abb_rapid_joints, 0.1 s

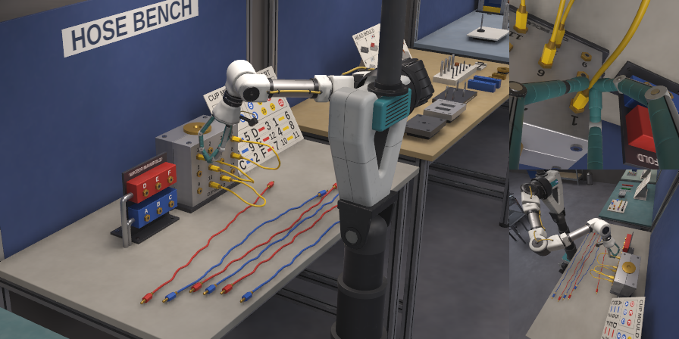R joints 60 48 -67 107 59 -78 -34, 653 -208 180, 35 12 -93, 0 99 12, 0, tips 0 -13 199, 4 1 200, -1 2 196. Torso joints 501. Base. Camera -832 1565 1159, 54 -74 -40, -80 -60 0
MoveAbsJ [60.3,47.8,-67.1,106.9,58.6,-78.3,-34.0], vmax, fine, tool0;
g_MoveTo 0.0;
Set_thumb [0.0,-12.7,198.9];
Set_index [3.6,0.8,199.8];
Set_middle [-0.7,2.1,195.7];
Set_torso [501.2];
Set_base [0.0,0.0,0.0];

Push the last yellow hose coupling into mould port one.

MoveAbsJ [60.4,47.5,-67.0,106.2,57.8,-77.4,-34.5], vmax, fine, tool0;
g_MoveTo 66.4;
Set_thumb [0.0,25.1,180.7];
Set_index [-43.9,-25.2,166.3];
Set_middle [37.8,-21.9,170.2];
